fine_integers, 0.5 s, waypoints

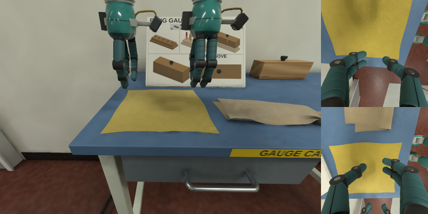R 510 -89 957, 0 1 -100, -100 0 0, 36, tips 0 -27 145, 12 26 147, -12 27 147. L 511 84 955, 2 3 -100, -100 0 -2, 36, tips 0 27 145, 12 -26 146, -12 -26 146. Base. Head 0 29. Camera 198 0 1043, 88 0 -48, 0 -100 0
50982,-8869,95717,-22154,22165,59,3642,0,-2724,14527,1151,2602,14671,-1152,2655,14654,51132,8440,95546,-21953,21918,93,3627,0,2722,14514,1151,-2626,14644,-1152,-2606,14641,0,0,0,11,4989

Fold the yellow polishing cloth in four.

54307,-10487,93170,-22159,22160,66,3660,0,-2713,14528,1152,2608,14665,-1151,2647,14660,54948,9427,92958,-22100,21873,208,3649,0,2751,14527,1151,-2630,14650,-1152,-2613,14635,-1,3,0,23,4983
